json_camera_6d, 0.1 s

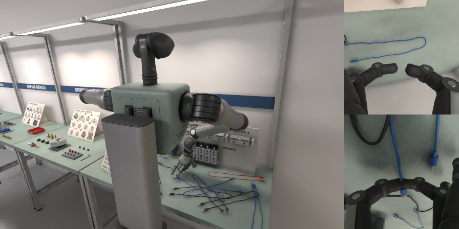R 77 388 1285, -15 88 46, -77 18 -61, 0, tips 0 -8 128, 23 86 141, 0 4 130, -23 77 146. L -314 156 1501, 10 93 35, -66 -19 72, 11, tips 0 15 129, 23 -101 130, 0 -14 131, -23 -101 130. Base. Camera 793, -5 -95 -31
{"right": {"position": [0.077, 0.388, 1.285], "rotation": [0.616, 0.447, -0.648, -0.773, 0.184, -0.607], "gripper": 0.000, "thumb": [0.000, -0.008, 0.128], "index": [0.023, 0.086, 0.141], "middle": [0.000, 0.004, 0.130], "ring": [-0.023, 0.077, 0.146]}, "left": {"position": [-0.314, 0.156, 1.501], "rotation": [-0.740, 0.304, -0.600, -0.665, -0.194, 0.722], "gripper": 0.011, "thumb": [0.000, 0.015, 0.129], "index": [0.023, -0.101, 0.130], "middle": [0.000, -0.014, 0.131], "ring": [-0.023, -0.101, 0.130]}, "base": [0.000, 0.000, 0.000]}

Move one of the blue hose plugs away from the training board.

{"right": {"position": [0.070, 0.407, 1.291], "rotation": [0.642, 0.438, -0.629, -0.750, 0.191, -0.633], "gripper": 0.000, "thumb": [0.000, -0.003, 0.125], "index": [0.023, 0.083, 0.143], "middle": [0.000, -0.004, 0.126], "ring": [-0.023, 0.077, 0.145]}, "left": {"position": [-0.314, 0.156, 1.500], "rotation": [-0.740, 0.304, -0.600, -0.664, -0.195, 0.722], "gripper": 0.011, "thumb": [0.000, 0.016, 0.129], "index": [0.023, -0.103, 0.129], "middle": [0.000, -0.014, 0.131], "ring": [-0.023, -0.103, 0.129]}, "base": [0.000, 0.000, 0.000]}
